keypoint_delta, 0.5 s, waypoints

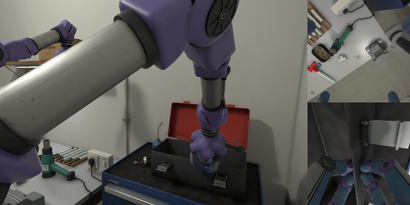R 212 360 701, 7 90 42, -95 19 -25, 10, tips 0 -16 178, 14 2 178, 2 13 178, -14 -2 178. L -460 44 1006, 0 100 0, 93 0 -36, 195, tips 0 110 179, 110 0 179, 0 -110 179, -110 0 179. Camera 1433, 0 15 99, 100 -1 0

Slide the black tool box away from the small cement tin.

R501499471494500501512496506t500513492i483490489m491483489r520507487 L500500500
